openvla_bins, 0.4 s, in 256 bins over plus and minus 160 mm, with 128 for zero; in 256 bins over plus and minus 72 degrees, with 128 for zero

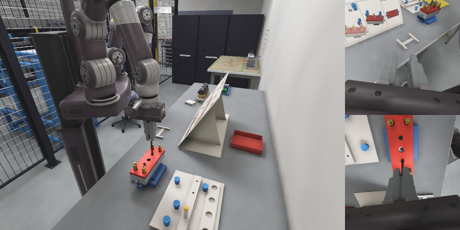R -75 73 606, 0 89 46, -96 -13 25, 4. L -110 -163 1022, 32 78 -53, -93 16 -32, 24. Base. Camera 1353, 0 -89 -47

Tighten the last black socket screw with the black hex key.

127 128 128 128 191 162 0 128 128 128 128 128 128 64 128 128 128
